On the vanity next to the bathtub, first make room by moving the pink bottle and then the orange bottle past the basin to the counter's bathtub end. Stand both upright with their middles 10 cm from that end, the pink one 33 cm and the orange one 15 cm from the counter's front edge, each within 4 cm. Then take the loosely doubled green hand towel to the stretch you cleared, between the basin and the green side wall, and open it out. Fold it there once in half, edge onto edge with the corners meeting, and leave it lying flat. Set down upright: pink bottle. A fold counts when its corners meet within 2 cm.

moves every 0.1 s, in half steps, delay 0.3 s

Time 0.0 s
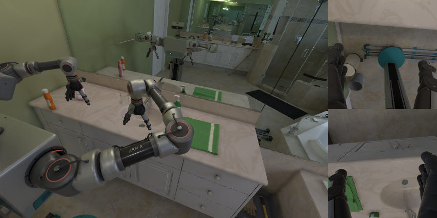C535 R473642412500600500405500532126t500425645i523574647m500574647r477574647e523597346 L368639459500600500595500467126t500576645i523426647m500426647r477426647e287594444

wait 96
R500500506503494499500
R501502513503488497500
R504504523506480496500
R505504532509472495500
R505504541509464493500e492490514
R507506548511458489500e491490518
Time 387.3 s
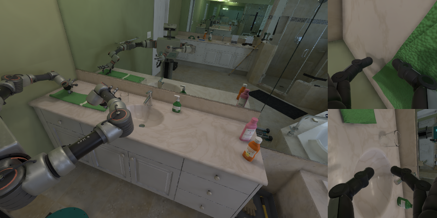C535 R410652483506557582527420554029t500476645i523602630m500522647r477603629e462608374 L276690584484571569509571430034t500527645i523398629m500475647r477398629e258623470

hold
hold
hold
hold
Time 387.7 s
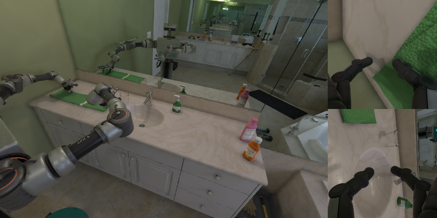C535 R410652483506557582527420554029t500476645i523602630m500522647r477603629e462608374 L276690584484571569509571430034t500527645i523398629m500475647r477398629e258623470

hold
hold
hold
hold
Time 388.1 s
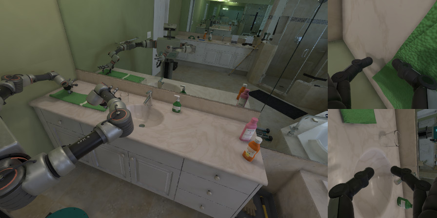C535 R410652483506557582527420554029t500476645i523602630m500522647r477603629e462608374 L276690584484571569509571430034t500526645i523398629m500475647r477398629e258623470

hold
hold
hold
Lt500506502
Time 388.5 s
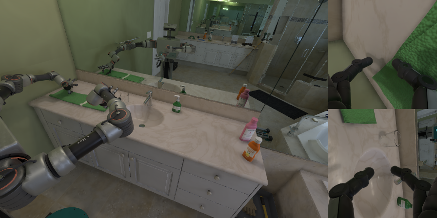C535 R410652483506557582527420554029t500476645i523602630m500522647r477603629e462608374 L276690584484571569509571430034t500526645i523398629m500475647r477398629e258623470

hold
hold
hold
Lt500506501
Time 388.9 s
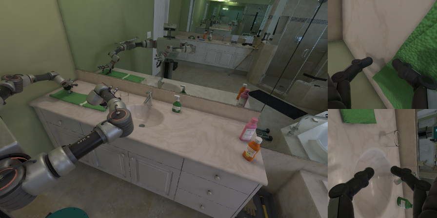C535 R410652483506557582527420554029t500476645i523602630m500522647r477603629e462608374 L276690584484571569509571430034t500526645i523398629m500475647r477398629e258623470

hold
hold
hold
hold
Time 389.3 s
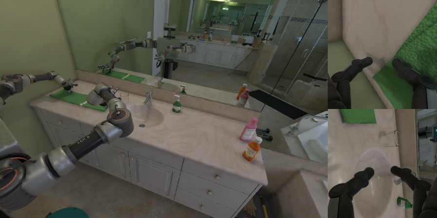C535 R410652483506557582527420554029t500476645i523602630m500522647r477603629e462608374 L276690584484571569509571430034t500526645i523398629m500475647r477398629e258623470

hold
hold
hold
hold
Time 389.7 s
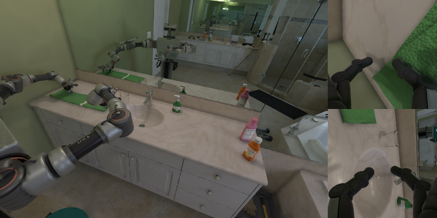C535 R410652483506557582527420554029t500476645i523602630m500522647r477603629e462608374 L276690584484571569509571430034t500526645i523398629m500475647r477398629e258623470

hold
hold
hold
hold
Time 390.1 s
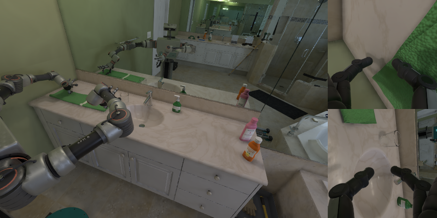C535 R410652483506557582527420554029t500476645i523602630m500522647r477603629e462608374 L276690584484571569509571430034t500526645i523398629m500475647r477398629e258623470

hold
hold
hold
hold
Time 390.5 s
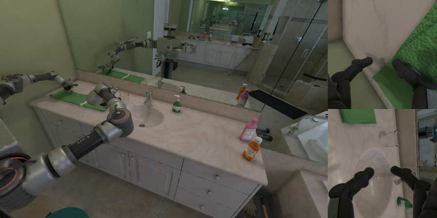C535 R410652483506557582527420554029t500476645i523602630m500522647r477603629e462608374 L276690584484571569509571430034t500526645i523398629m500475647r477398629e258623470

hold
hold
Lt500506500
hold
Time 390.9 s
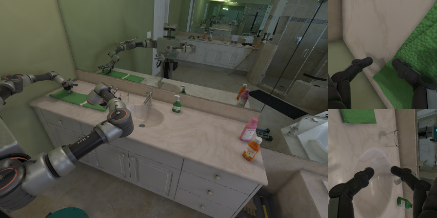C535 R410652483506557582527420554029t500476645i523602630m500522647r477603629e462608374 L276690584484571569509571430034t500526645i523398629m500475647r477398629e258623470

hold
Lt500506501
hold
hold
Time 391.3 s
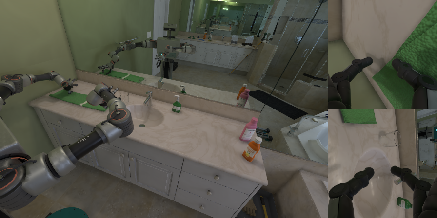C535 R410652483506557582527420554029t500476645i523602630m500522647r477603629e462608374 L276690584484571569509571430034t500526644i523398629m500475647r477398629e258623470

Lt500506502
hold
hold
hold
